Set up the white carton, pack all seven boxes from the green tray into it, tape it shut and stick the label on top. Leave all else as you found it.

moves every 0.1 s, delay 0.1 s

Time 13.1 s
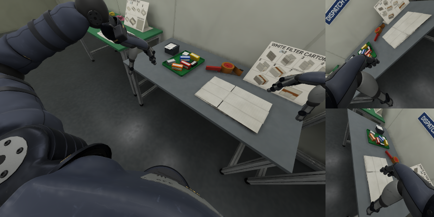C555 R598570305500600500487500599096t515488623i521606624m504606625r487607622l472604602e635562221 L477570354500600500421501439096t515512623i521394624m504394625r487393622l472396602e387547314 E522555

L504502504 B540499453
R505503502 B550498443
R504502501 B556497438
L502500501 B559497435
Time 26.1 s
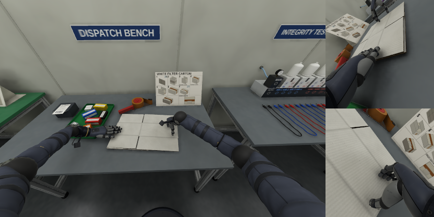C541 R513657372502600493471508595067t515505624i520587625m504588625r488589622l473591609e578605298 L402670361520597511412523458032t555396574i526355595m504343598r482354595l461379588e384594282 E500541

R513511497i501502500 L513507496m501505506r501502503
R521511495i500502500 L521507494i501502502r501502503
R529512494 L526507493i501501500m502505505
R533512494i499498501m499498501 L530506492i502500499m502505505r501500500
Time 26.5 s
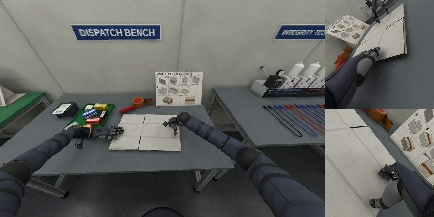C541 R520656370501600494471506595070t515505624i522591625m505590625r488589622l473591609e585605294 L409670359521597511413524458030t555396574i526357598m503345600r482355598l461379588e382594278 E500541

R535512494i498497501 L532507490i502500499m502505506r500501500
R535512493 L533507490i502500498
R535512493i498495500m499497501 L532507489i502500498m502505506r500501501
R534512493i498495500m500496501 L531507490i502500497r500502502
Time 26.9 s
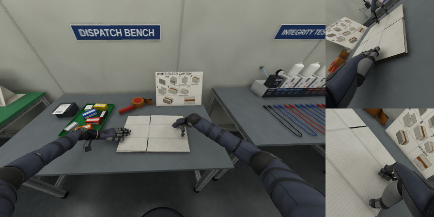C541 R533656368501600494470506595070t515505624i522591625m504590625r488589622l473591609e594604289 L422670355521597511413524457030t555396574i526357597m504345600r482355597l461379588e379594274 E500541

R530511493i498495500e517494492 L527506491i502499496m503506506
R520509495 L517504493i502498495m503506507r500502502
R510504498i498496501 L507501496i501500500m503507508
R505488499 L501492499i499500501r500502503
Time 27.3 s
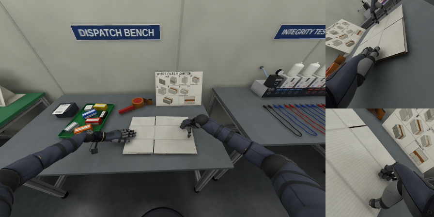C542 R540656366502600493471507595067t515505624i521588625m504588625r488589622l473591609e599602286 L429669352520597511412523458031t555396574i528355593m504346601r482356598l461379588e378593272 E500541

R504471499i499497500m499498500 L499482500498501503500i499501502
R507472501500505500500i500500499m499500500 L489478504497503506500i499502503m500500499r500499499
R515486501502510500500i501502500m500502500 L478481507496506511500i499501503m498496496
R519497502502512500500i501503500 L473484510495508513500m498495495
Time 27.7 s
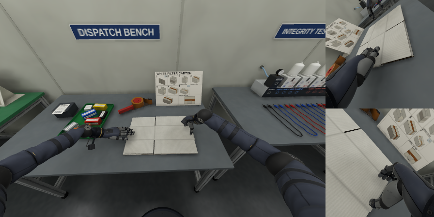C542 R544647366502600493478508597066t515505624i520586625m503587626r488589622l473591609e602599286 L424661353511599506409513461028t555396574i527356596m506350605r482356598l461379588e376587274 E500541

R520499503503512500500i501502500 L473486511495508513500r500499499
R520498503503512500500 L474486510495508513500i500501500
R519497502503512501500 L473485510495508513500e507485518
R519497501503512500500 L472485510496507513500e507484518
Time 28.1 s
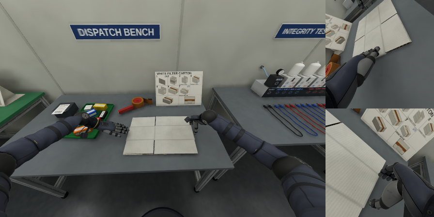C542 R552646367500600497497503600068t515505624i521588625m504588626r488589622l473591609e606599282 L411655357492600499404492473028t555396574i526358599m504347602r482355597l461379588e378581281 E500541

R519498501503512500500 L475486510496507512500i500501500l500501500
R512500501502508500500 L485491506497505508500i500501500
R505500501 Li500497496
L499500500l499496495
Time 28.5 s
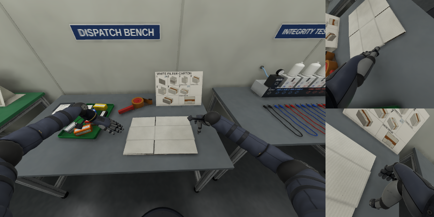C542 R558646367500600500509500600068t515505624i521588625m504588626r488589622l473591609e607599280 L404651360480598496404479480027t555396574i526362603m504347602r482355597l461382591e380578286 E500541

Li501495494
hold
hold
R500501500 L501501500
L501501500
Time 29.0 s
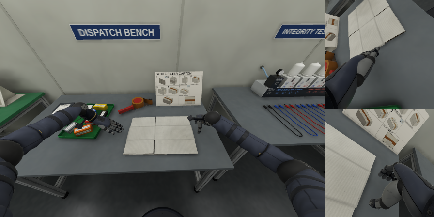C542 R558646368500600500509500600068t515505624i521588625m504588626r488589622l473591609e607599280 L404651360480598496404479480028t555396574i527360601m504347602r482355597l461379588e381578286 E500541

R499501499 Li500497496
hold
hold
hold
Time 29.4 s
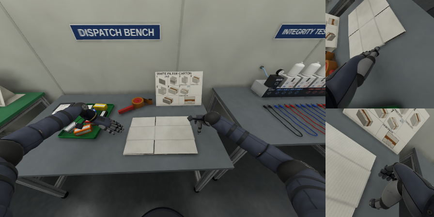C542 R558646367500600500509500600068t515505624i521588625m504588626r488589622l473591609e607600280 L404651360480598496404479480028t555396574i526359601m504347602r482355597l461379588e381578286 E500541

R502517500500499500500 L506510497
R503533500 L512519494500499500500i500501500
R500533500 L511523496i500497496
R495523501e494507500 L508521499
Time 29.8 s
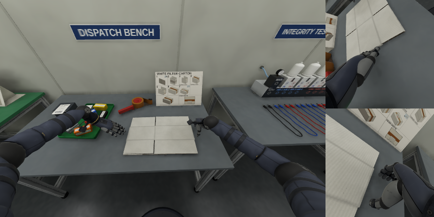C542 R558657367500600499508501600068t515505624i521588625m504588626r488589622l473591609e605603279 L407658359480598495404479479027t555396574i526361603m504347602r482355597l461379588e382581286 E500541

R489513500e494504503 L504513500
R485503500
R484500499
R485497499 Li500501500m499500500
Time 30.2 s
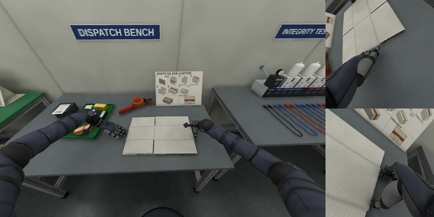C542 R553660368501600500508500600067t513505624i520588625m504588626r488589622l473591609e602605281 L408661359480598496404480479028t555396574i526359601m504346602r482355597l461379588e383582287 E500541

R483490500m500500499 L501501500i501497496m500500499
R480481500t504500500
R483468500t506500500
R486458500t508499500 Lm502495494
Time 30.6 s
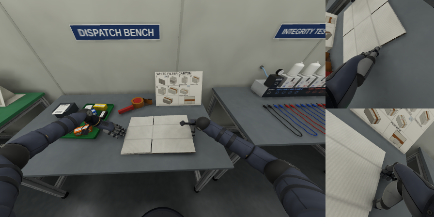C542 R548652368501600500509500600067t509507624i518589625m504588625r488589622l473591609e600604283 L407660359481598496404481478025t555396574i527359601m502352607r482355597l461379588e382582286 E500541

R484456500t509499500 L504504499i500501500m503493493
R480460500t510499501 Li500497496m504492492
R484475500t511499501i504498501 Lm505491491
Rt513499501i506498501 Lm505490490
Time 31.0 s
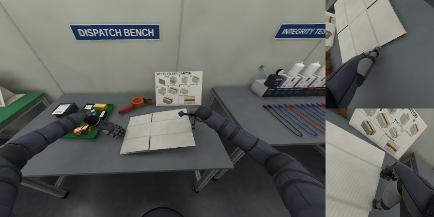C542 R545636368501600500509500600067t510506624i518589625m504588625r488589622l473591609e600599288 L407660359481598496404481478025t555396574i526360601m502353608r482355597l461379588e381582286 E500541

R491500499i505498500 Lm506490489
Rt511499501i505498500 Lm506491490
Rt508500500 L506502501i500501500m506493491
R497498499t508500500i502499500 L507502500i500497496m506492490
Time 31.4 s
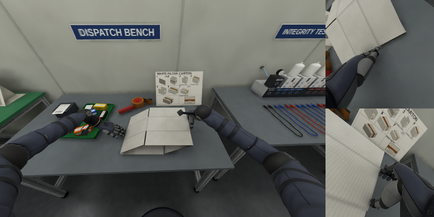C542 R544635368501600500508500600068t517505625i523587626m504588625r488589622l473591609e600599288 L407660359481598496405481477026t555396574i526360601m503351607r482355597l461379588e382582286 E500541

R489485500t504499500i500499500e497493508
R480472500t500505500i498497500m500498500 Lm506489487
R474473500t499509500i498496500 Lm506489486
R471482499t500508500 L505502500i500501500m505490487
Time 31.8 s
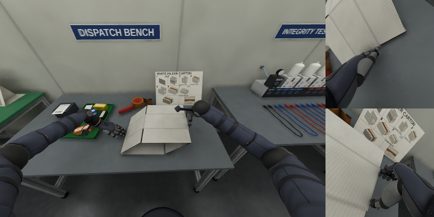C542 R538626368501600500508500600065t513507624i520587625m504587625r488589622l473591609e596596293 L407661359481598496405480478028t555396574i526359600m505347603r482355597l461379588e382582286 E500541

R469487499t502505500i500498500 L505505498501499496500i501497497m504492488
R466490499t503502500 L506510496503497491500m504492488
R459491499t504500500i502499500m500501500 L506512495504496489500m503491487
R455488500t503498500i501501500 L504510495504495489500i500500499
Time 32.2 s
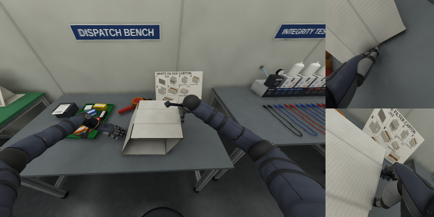C542 R523620368500600500508500600061t512510624i520586625m504586625r488589622l473591609e586596299 L408664357491600499404491472030t555396574i527357599m507345600r482355597l460379588e380585282 E500541

R452491499t503498500 L505510495504495489500i500500499m501493489
R452493499t502498500e463493515 L504509496504495489500i500502501m500494490
R455498499i501501500 L504510495504495489500i500497496m499495492
R457502499t501498500 L505511495504495489500m499496493
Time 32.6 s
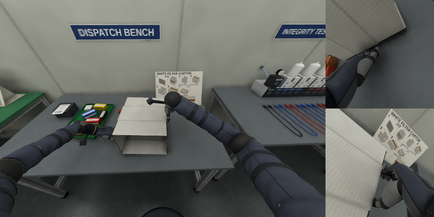C542 R503618367500600499508501600063t514508624i520586625m504587625r488589622l473591609e569594306 L410669355508600505407509464030t555396574i526360601m507341595r482355597l460379588e379591276 E500541

R459507499 L505511496504495489500i501496494m499497494l500501500
R460511499 L506511497505494489500i501497495m499498496
R462516499 L507510496505494490500i501497495m499498495
R464519499e471500500 L506509496504495491500i501498495m500498495l499496495e502511492
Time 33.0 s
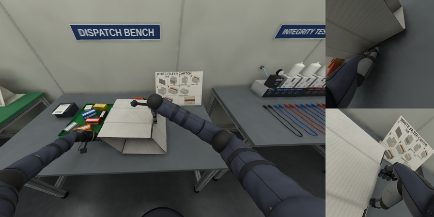C542 R485623367500600499508501600065t515507624i521587625m504587625r488589622l473591609e553594307 L414674354524596513414527457031t555396574i526357598m504343598r482355597l461382591e380597271 E500541

R468521499e477494502 L503506498502497494500i501498495m500498495
R473521500t500498500i501500500m500501500e482490503 Li500500497m500498494
R476525500e483490503 Li500500501m501497493l499497496
R475533497t505498501i502501501e482494500 Li501496497m502494491l499497496
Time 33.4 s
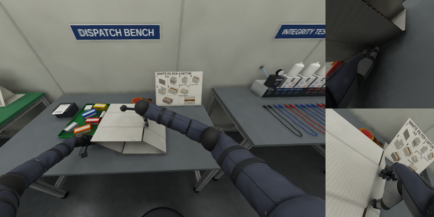C541 R473628369501600502509498600065t505507623i516588624m504588625r488589622l473591609e544589310 L413675354528595515417532454028t555396574i525359598m501348601r482354597l460379588e380599271 E500541

R478534496498498501500t512498502e486501497 L503499502i502497498m504495495r500501501l500498497
R486530496t518496503e496506497 Li503497498
R498504505499500500500t523495503i509496502e501501500 L498505504500500500500m506491490l500501500 B500500500
Rt526494503i510495502 Li504497497m506494494l499498497
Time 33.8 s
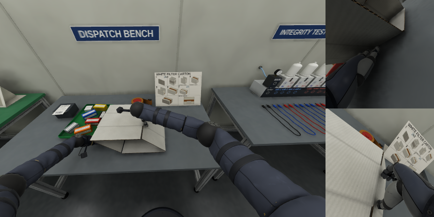C541 R472629370503600504510496599066t500508623i517590625m503589625r488589622l473591609e542586312 L412675354528595516418532453029t555396574i526356597m503347600r483355597l461380589e380599271 E500541

Rt523495502i507496501 Lm505494492
Rt526498502i506498501 Lm505495493
Rt528498501i506498500 L503501501499502501500i501502501m505495494r499502502l499498496
R497506496498499502500t529499500 L503500501m505497498
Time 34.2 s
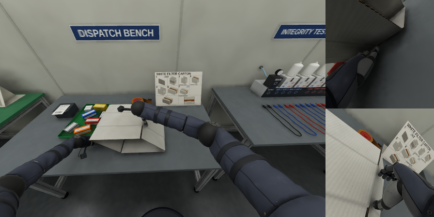C542 R473629371503600504510496599068t506505624i522587626m504588625r488589622l473591609e542586311 L411676354528595516418532452030t555396574i527356597m503346600r483354596l461379588e380599270 E500541

R503503491496498503500t529500500e516497503 L504498501500503500500i501500499r499502503l499498496
R515496491496498503500t527501499e527493505 L505497501m505497497l500501500
R528485495t523502499e534493504 L506498501500503501500i502499499m506498497
R538478499t515503499i497501500e539493502 Lm505498497r500502502l500498497
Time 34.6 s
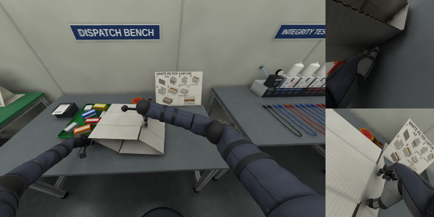C542 R480626367501600500506500600068t532504624i526586626m504588625r488589622l473591609e554583312 L413675353529594515418533454030t555396574i528357597m507346601r482355598l461381590e381599270 E500541

R545478500500501501500t496501501i496502500e542493500 L501499499i500499499m502498498r500503502
R547484500t484500502i496502500e542501495 Li499500500m498500501r500502501l499496495
R548490501t483500501 Lm496502503r500500499
R550497501t487501500 Li499500501r501499499
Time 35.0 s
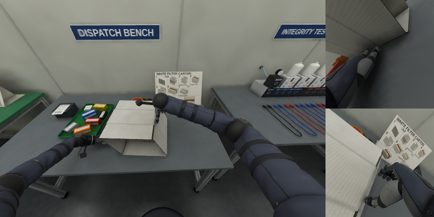C542 R500618367500600500507500600068t521505625i521588626m504588625r488589622l473591609e572583310 L413675353529595515417533455030t555396574i528357596m507345600r482357599l461379588e380599270 E500541

R553502501 Lr501499499
R547506500
R534506500 Li500499499r500499500l500501501
R530505495e526497488 L495494491i500499498
